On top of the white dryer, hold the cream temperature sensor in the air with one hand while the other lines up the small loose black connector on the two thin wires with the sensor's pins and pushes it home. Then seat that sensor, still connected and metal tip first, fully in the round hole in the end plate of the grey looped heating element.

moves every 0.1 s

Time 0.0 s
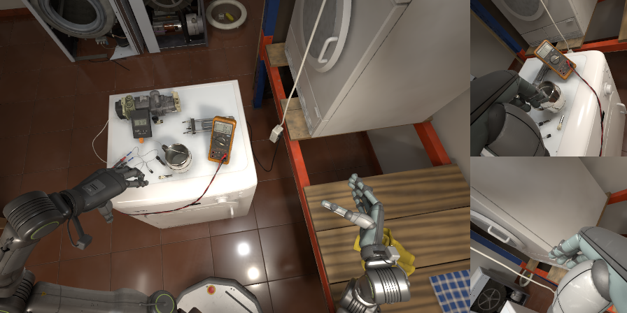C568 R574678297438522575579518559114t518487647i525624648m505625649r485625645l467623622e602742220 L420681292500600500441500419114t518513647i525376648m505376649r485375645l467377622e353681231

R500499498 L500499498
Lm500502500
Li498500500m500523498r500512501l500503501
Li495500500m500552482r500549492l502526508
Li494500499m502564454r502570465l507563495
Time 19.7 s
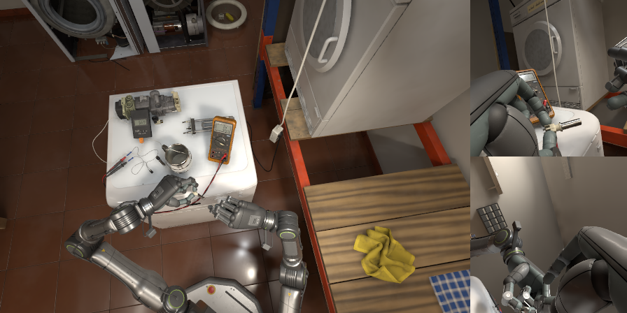C568 R482715292419535547449418474008t518537648i518574649m507552588r488548579l474546571e558787239 L463726309571569515463555426002t521459628i522434630m508446574r488449566l474450560e352761269

R500499499 L513495489494508494500t501493497i501508495e494482476
L514493489494507493500t501492497i502509495
L514490491494506492500t501491496i502510494
L513489493495504492500t501490496
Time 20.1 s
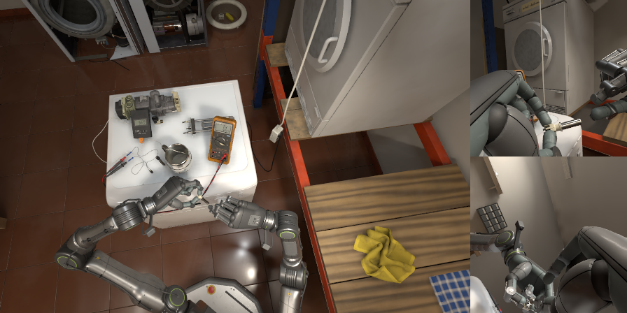C568 R481715293419535547449418474008t518537648i518574649m507552588r488548579l474546571e558787239 L467724306577564505461553425001t521459628i522434630m508446574r488449566l474450560e350753259

L511489496496503493500i502511493
L508491498497501494500
L505494499498501496500
Lt501491496
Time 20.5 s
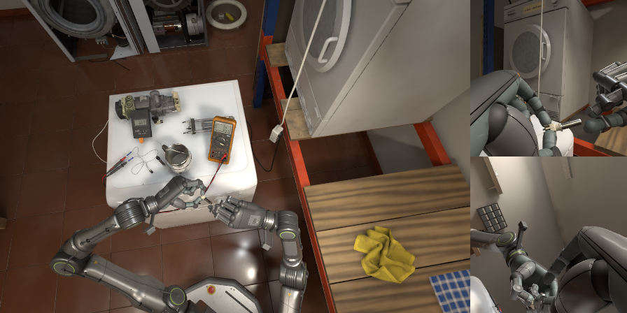C568 R481715293419535547449418474008t518537648i518574649m507552588r488548579l474546571e558787239 L471721305581558500463553424001t521459628i522434630m508446574r488449566l474450560e350748254

Lt501494498i502507496
Lt501496499i501506497
hold
Li501506496
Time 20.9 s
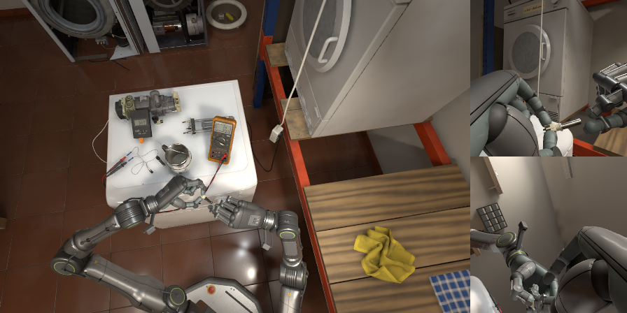C568 R481715293419535547449418474008t518537648i518574649m507552588r488548579l474546571e558787239 L471721305582558500463553424002t522459628i522434630m508446574r488449566l474450560e350749254

L502498495
L508495489501503502500
L515492482501505502500
L520489479501504502500
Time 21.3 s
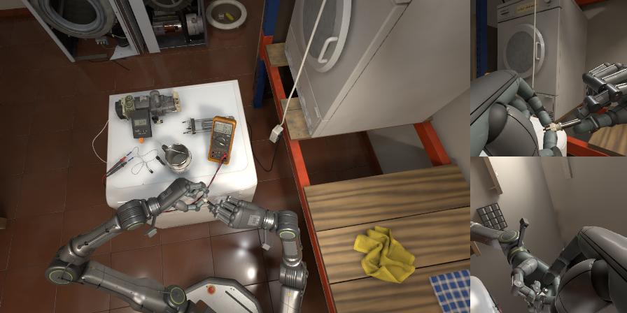C568 R481715292419535547449418474008t518537648i518574649m507552588r488548579l474546571e558787239 L474720301581559497459552425002t522459628i522434630m508446574r488449566l474450560e352742248

L520490480t500495498
L517492483500501500500t500494497i501508495
L513495487t501493497i502509495
Lt501492497
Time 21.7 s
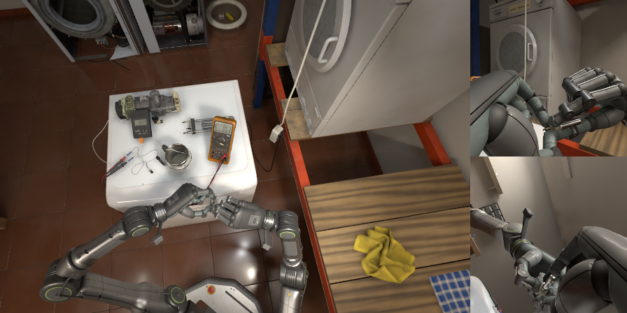C568 R482715292419535547449418474008t518537648i518574649m507552588r488548579l474546571e558787239 L480718295580560496458552426001t522459628i522434630m508446574r488449566l474450560e358730237

L503498496t500496499i501506497
hold
hold
Rt500501500
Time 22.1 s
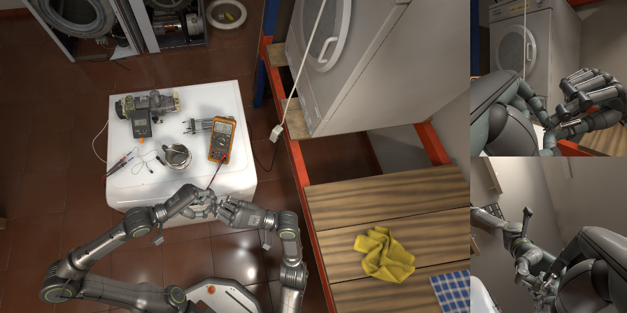C568 R481715293419535547449418474008t518537648i518574649m507552588r488548579l474546571e558787239 L480718295580559496458552426002t522459628i522434630m508446574r488449566l474450560e358730236

Rt500505500i500497500
Rt500506500i500496500
Ri500496500
Rt500505500i501495500
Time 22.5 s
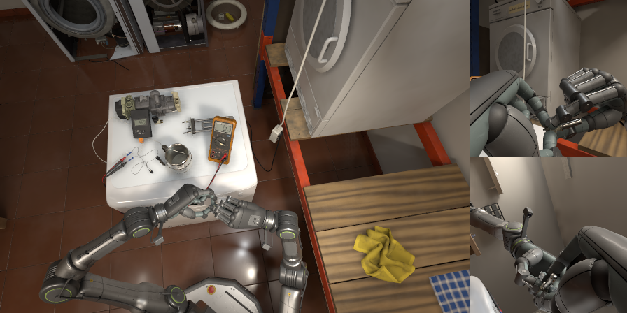C568 R481715293419535547449418474001t518542648i519570649m508552588r488548579l474546571e558787239 L480718295580559496458552426002t522459628i522434630m508446574r488449566l474450560e358730236

Rt500505500i501496500
Rt500502500i500498500
Rt501513495i502488495m500500498r500500498l501500498
Rt502524490i504476490m500500496r500500496l501500497
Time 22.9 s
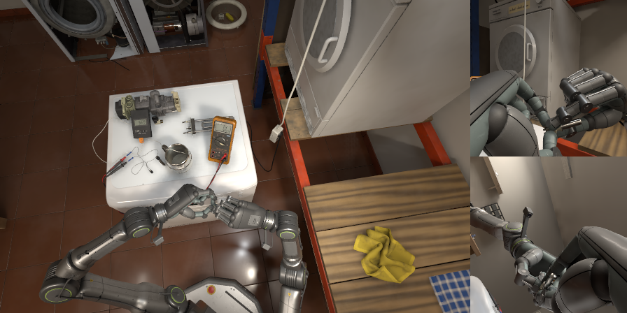C568 R481715293419535547449418474000t518545648i519568649m508552587r488548578l475546570e558787239 L480718295580559496458552426002t521459628i522434630m508446574r488449566l474450560e358730236

Rt504531486i506470486
Rm500500496r500500496l501501497
Rm500500496r500500497l501501497
Ri506471486m500500496r500500497l501501497
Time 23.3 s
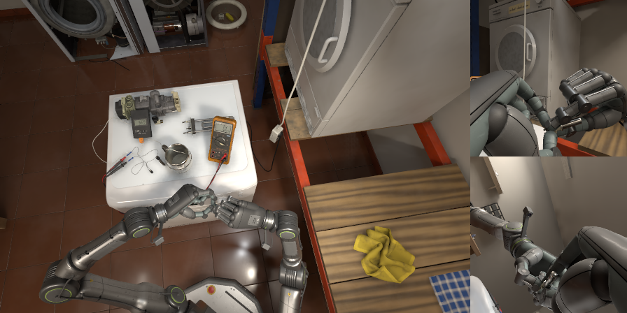C568 R481715293419535547449418474000t518546647i519567649m508552583r488548574l475547566e558787239 L480718295580559496458552426002t521459628i522434630m508446574r488449566l474450560e358730236

Rm500500496r500501497l500500497
hold
Rm500500496r500501497l500500497 Lt501494498i502507496
Lt501494497
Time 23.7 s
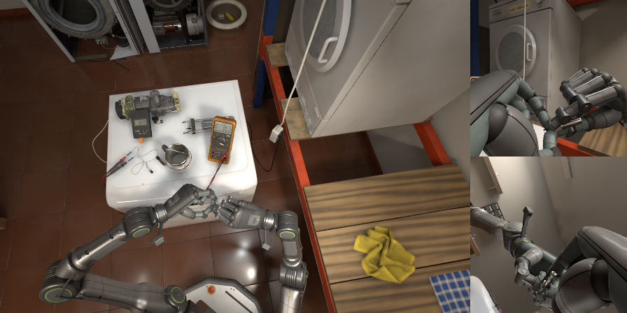C568 R481715293419535547449418474000t518546647i519567649m508552578r488548570l475548563e558787239 L480718295580559496458552426002t522459628i522434630m508446574r488449566l474450560e358730236

Rm500500497r500501497l500501498 Lt500497499i500503498
Rm500501498 Lt499500500i499500500
Lt499501500i499499500
Rm500501499r499502499l500501499 Lt500501500i500499500
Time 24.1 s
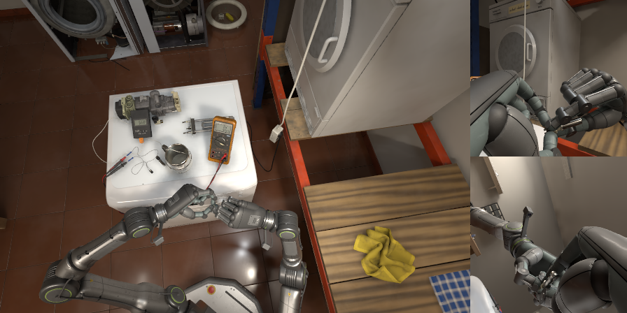C568 R481715293419535547449418474000t518546647i519567649m508553575r489549568l474548561e558787239 L480717295580559496458552426004t521461629i522433631m508446574r488449566l474450560e358730236

Lt500501500i500499500
Lt500502500i500498500
Lt500506500i499493499m500501502r500501502l500501502
Lt499505499m500502507
Lt499502499m500503509r500502507l500501505
